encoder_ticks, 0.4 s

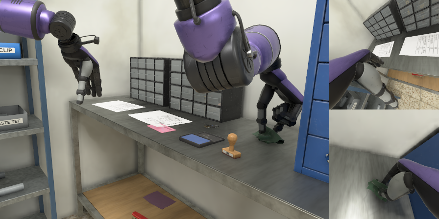R joints 14 22 20 81 -4 -88 56, 645 -806 921, -4 24 -97, 17 -96 -24, 5, tips 26 59 217, 27 105 220, 11 77 127, -17 72 114, -38 69 101. L joints 62 14 -91 88 25 -75 85, 764 -24 1009, 0 0 -100, -100 0 0, 168, tips 26 19 216, 37 -182 218, 7 -183 219, -22 -184 213, -49 -181 180. Torso joints 793. Camera -349 -502 1207, 97 11 -22, 11 -99 1
2211,2299,2274,2965,2005,1043,2690,5,26,59,217,27,105,220,11,77,127,-17,72,114,-38,69,101,2758,2203,1009,3047,2335,1194,3010,168,26,19,216,37,-182,218,7,-183,219,-22,-184,213,-49,-181,180,793

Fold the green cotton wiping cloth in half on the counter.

2212,2300,2275,2969,2005,1038,2688,13,26,53,218,26,110,219,11,76,130,-17,71,115,-37,68,104,2758,2203,1009,3047,2335,1194,3010,168,26,19,216,37,-182,218,7,-183,219,-22,-184,213,-49,-181,180,793
